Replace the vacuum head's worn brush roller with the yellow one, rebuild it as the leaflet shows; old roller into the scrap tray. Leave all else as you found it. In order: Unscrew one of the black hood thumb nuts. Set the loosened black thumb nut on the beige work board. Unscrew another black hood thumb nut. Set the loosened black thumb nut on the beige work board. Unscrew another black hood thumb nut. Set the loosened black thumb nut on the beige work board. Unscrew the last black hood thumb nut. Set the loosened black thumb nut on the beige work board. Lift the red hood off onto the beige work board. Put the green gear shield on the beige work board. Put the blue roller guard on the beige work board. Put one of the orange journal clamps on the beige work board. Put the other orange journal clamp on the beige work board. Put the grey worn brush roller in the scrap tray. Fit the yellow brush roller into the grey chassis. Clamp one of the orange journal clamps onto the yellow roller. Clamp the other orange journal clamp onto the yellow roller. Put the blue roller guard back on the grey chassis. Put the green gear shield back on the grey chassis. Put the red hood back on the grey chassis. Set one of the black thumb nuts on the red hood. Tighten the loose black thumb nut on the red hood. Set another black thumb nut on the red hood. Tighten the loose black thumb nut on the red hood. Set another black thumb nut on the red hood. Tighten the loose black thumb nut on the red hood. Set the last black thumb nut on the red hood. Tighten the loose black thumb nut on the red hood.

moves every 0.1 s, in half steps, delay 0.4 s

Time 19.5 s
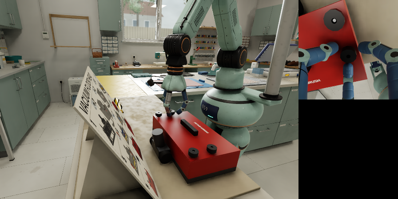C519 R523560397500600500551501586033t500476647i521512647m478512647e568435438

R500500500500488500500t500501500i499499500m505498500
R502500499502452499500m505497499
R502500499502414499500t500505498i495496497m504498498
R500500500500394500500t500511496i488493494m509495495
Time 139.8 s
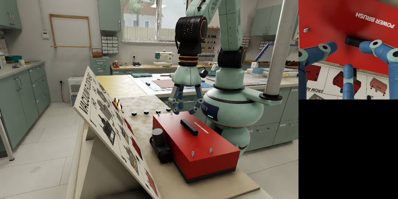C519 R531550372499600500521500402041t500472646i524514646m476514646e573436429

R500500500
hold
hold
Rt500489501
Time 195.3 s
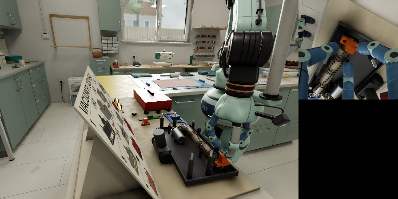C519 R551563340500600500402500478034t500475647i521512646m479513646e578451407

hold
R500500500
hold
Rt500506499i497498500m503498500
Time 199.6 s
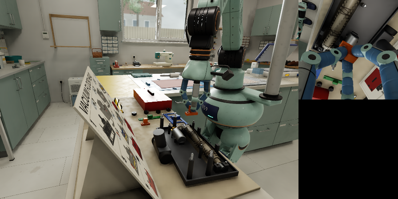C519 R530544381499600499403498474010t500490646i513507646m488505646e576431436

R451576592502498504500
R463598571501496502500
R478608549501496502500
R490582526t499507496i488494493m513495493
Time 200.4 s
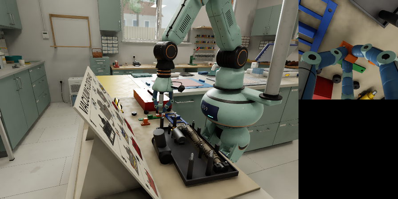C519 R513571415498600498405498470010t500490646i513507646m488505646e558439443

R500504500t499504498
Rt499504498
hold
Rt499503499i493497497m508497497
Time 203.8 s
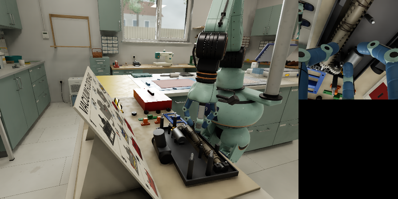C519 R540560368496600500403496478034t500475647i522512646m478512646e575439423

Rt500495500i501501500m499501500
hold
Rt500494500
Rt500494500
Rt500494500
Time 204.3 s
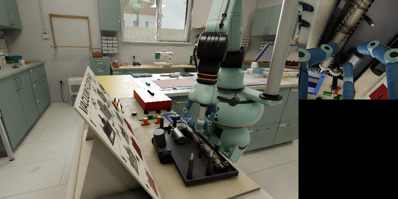C519 R540561367496600499403496478036t500472647i522512646m478513646e575439423

Rt500493500
Rt500493500
hold
hold
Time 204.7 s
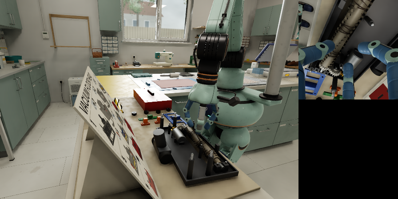C519 R540561367496600499403496478042t500466647i523513646m477513646e575439423

hold
hold
R499516498
R499532498
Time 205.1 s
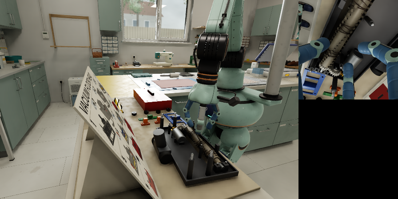C519 R540561367496600499403496478046t500459647i523513646m477513646e575439423

R499540498
R502538499
R503538501
R501538502
R500530500
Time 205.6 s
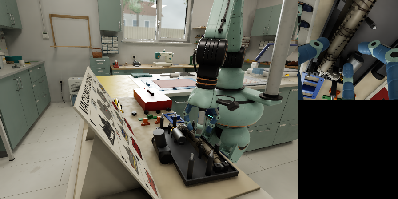C519 R540567367496600499403496478046t500459647i523513646m477513646e574442420

R500516500
R502506499
hold
hold
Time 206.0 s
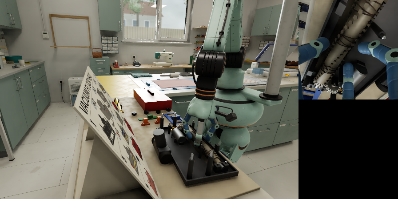C519 R540574367496600499403496478046t500459647i523513646m477513646e571446417

hold
Rt500512501i496497500m504497500
hold
Rt500513500i496497500
Rt500515498i494495499m506496499
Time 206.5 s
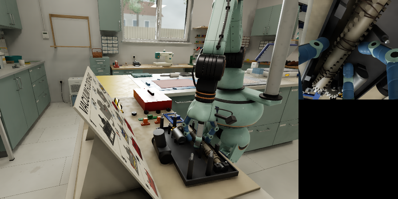C519 R541575367496600499403496478046t500459647i522513646m477513646e571446417

Rt500516497i492493498m507494499
Ri492491497m507492498
Ri492488496m507489497
Ri492486494m507487495
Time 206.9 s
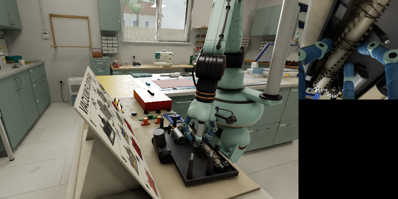C519 R541574367496600499403496478039t500466649i520514648m480514647e571446417

Ri494485495m506486495
hold
hold
hold
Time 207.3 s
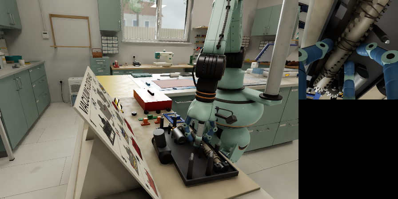C519 R541574367496600499403496478036t500465650i518512647m482512648e571446417

R500500500
R500496500
R498492501
R498488501
R500484500
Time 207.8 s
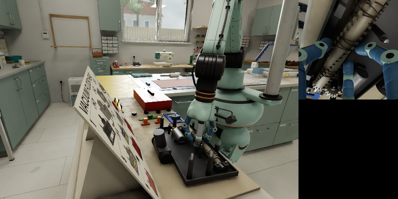C519 R541574367496600499403496478037t500464650i518511647m482511647e571446417

R500478500
R500454500
R500430500
R500418500
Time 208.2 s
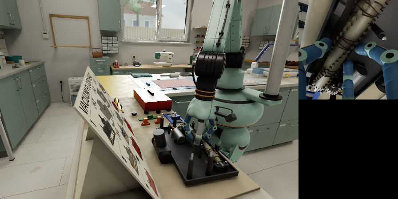C519 R540571367496600499403496478037t500463650i518510647m482510647e572445418

R500424500
R500454500
hold
hold
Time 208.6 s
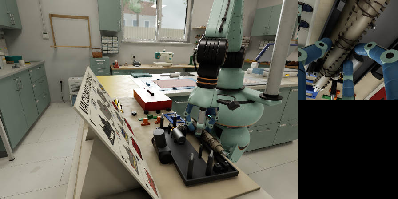C519 R540559367496600499403496478036t500463650i518510647m482510647e576438424

hold
R486486548
R471474598
R463470621499498503500
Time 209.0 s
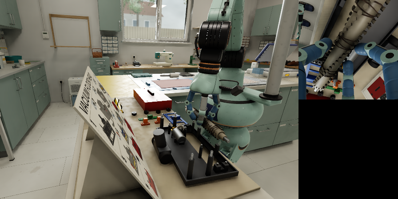C519 R540553367496600499403496478036t500463650i518510647m482510647e577436426

R461476620
R457482617501500502500
R453484617501500502500
R451484618502498504500
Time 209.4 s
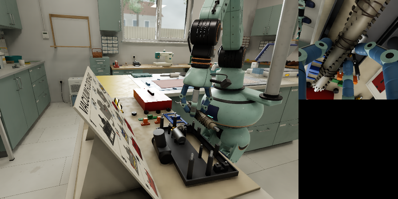C519 R534548387495600498403495477036t500463650i518510647m482510647e578430437

R448486616502498504500
R445494614502498504500
R440500612502500504500
R433504610502500504500
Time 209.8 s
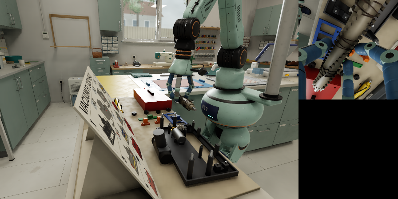C519 R524545412493600498403493476036t500463650i518510647m482510647e580425451

R426508605
R416516593502498504500
R408522584500498504500
R396526567
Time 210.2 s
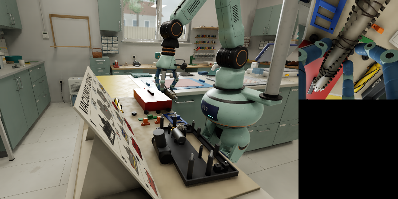C519 R511545436491600497404491475036t500463650i518510647m482510647e578424459

R385530552502500504500
R380532535502498504500
R374530522500498504500
R377528508501500506500
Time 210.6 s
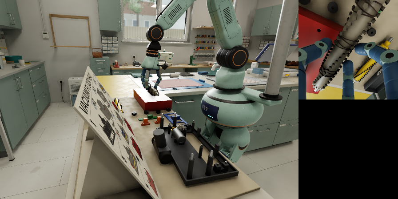C519 R493549451490599496404489474036t500463650i518510647m482510647e564430463

R377526497501500506500
R374522487
R371518480500498504500
R376512471498498505500
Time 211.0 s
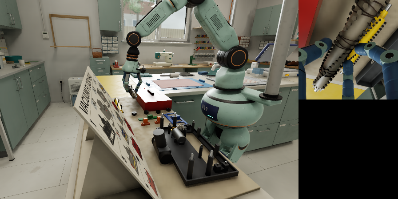C519 R464556456488599496404487474036t500463650i518510647m482510647e546444464

R383508468498498505500
R411506471501498506500
R442506477
R468502486498500505500
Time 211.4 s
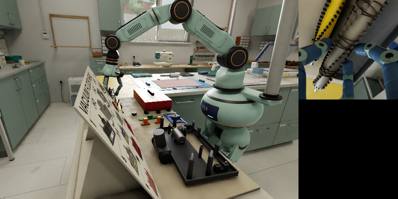C519 R440559452487599496405486473036t500463650i518510647m483510647e530466462

R482502495
hold
hold
hold
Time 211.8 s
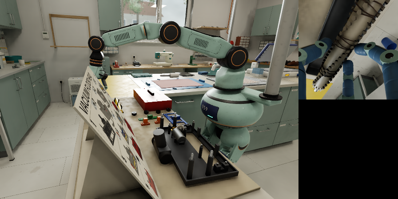C519 R426560447484599495405483472035t500463650i517510647m483510647e522486460

hold
R498524501
R498546501
R498554501
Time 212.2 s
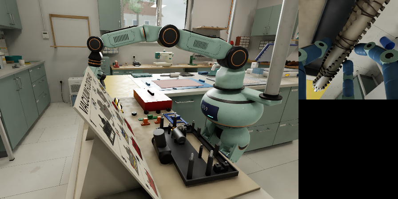C519 R426560447483598495406482472035t500463650i517510647m483510647e522487461

R499544503
R501536502
R500528500
R500520500
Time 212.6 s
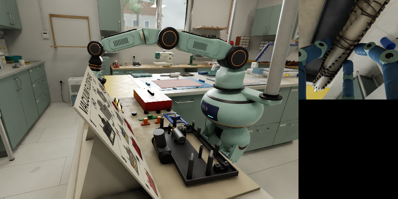C519 R425569448483598495406483472035t500463650i517510647m483510647e521491461

R500512500
hold
hold
Rt500509498i501500500m499500500
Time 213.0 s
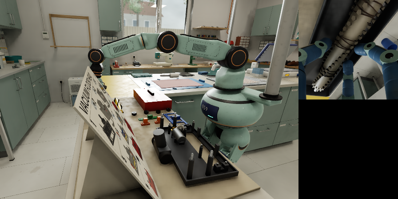C519 R425575448483598495406482472035t500463650i517510647m483510647e520494461

Rt500499500i500500501m500500501
R501500497t500497500i502500500m498500500
R499496498t500495500i504500500m496500500
R500488500t500493498i512506499m488506499
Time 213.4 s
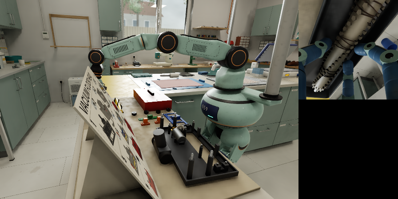C519 R425575448483598495406482472036t500463650i517510647m483510647e520494461

R500480500t500494497i515508499m485508499
R500470500t500502497i511506499m489506499
R500466500t500506499i505503500m495503500
R500468500t500507499
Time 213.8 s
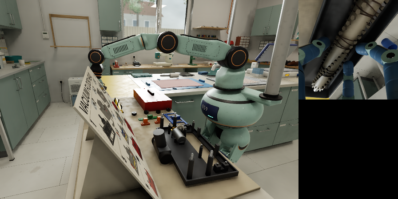C519 R425573448483598495406482472051t500456649i525514647m476514647e520494460

R500472500
R500482500
hold
hold
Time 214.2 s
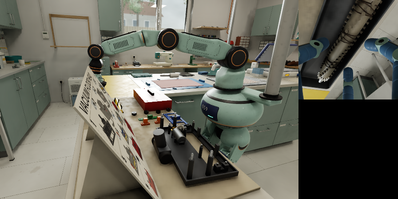C519 R425566448483598495406482472060t500462647i532518647m468518647e521490461

hold
R527502508502500495500t500495500i505503500m495503500
R559502516503500492500
R571498517503498492500
R571498517502498490500t500498500
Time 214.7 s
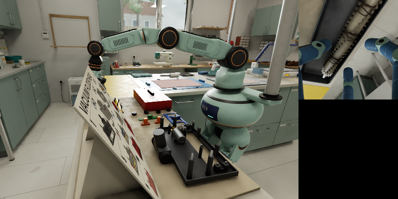C519 R425565448483598495406482472059t500462646i532518647m468519647e521489461

R569500518502500490500
R565500519504500489500
R557498516504498489500
R544498511502498490500
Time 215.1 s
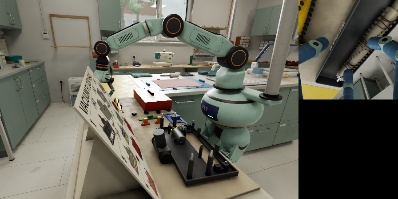C519 R439565451489599497405488471069t500458646i537521647m463521647e527472462

R527500508501500493500
R512502503
R504502500
R502500499
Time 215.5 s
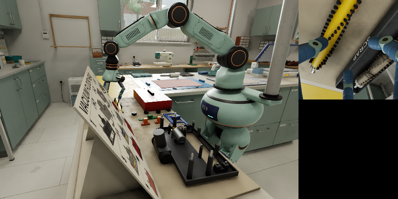C519 R452565455496600499405496470070t500457646i537521647m463521647e532463462

hold
hold
R503518501
R503538503
R503546501
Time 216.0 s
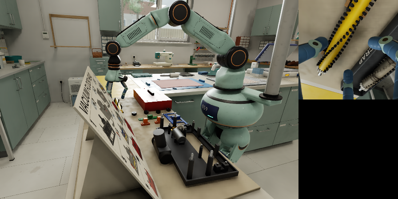C519 R453565455497600499405497470070t500457646i537521647m463521647e532462463

R501542502
R501534502
R500520500
R500510500
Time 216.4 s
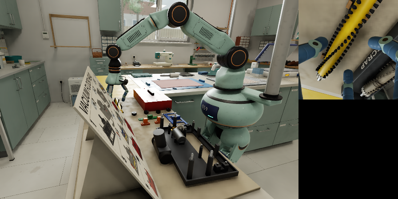C519 R454573455497600499405497470070t500457646i537521647m463521647e530465463

hold
hold
hold
Rt500509501i495497501m505497501
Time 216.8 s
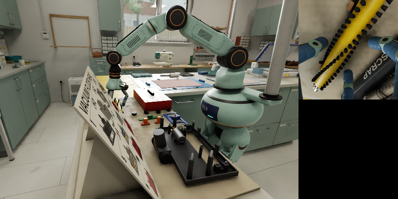C519 R454577455497600499405497470070t500457646i537521647m463521647e529467462

hold
Rt500509501i494497501m505497501
Rt500510500i493496500m506497500
Rt500510500i493496500m507496500
Rt500512499i493496500m507496500
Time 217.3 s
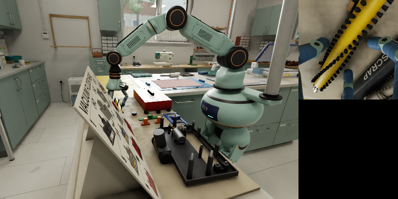C519 R454577455497600499405497470060t500464648i533519648m467519647e529467462

Ri493496500m507496500
Ri493495499m507496499
Ri493495499m507495499
Ri496495499m505495499
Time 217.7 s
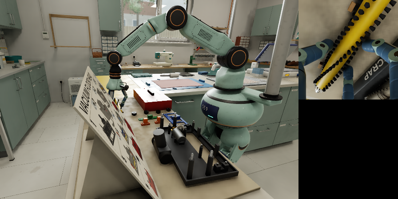C519 R454576456497600499405497470048t500466649i527516648m473516648e529467463

Ri498496500m502496500
Ri500497500m500496500
Ri501497500
R497500499
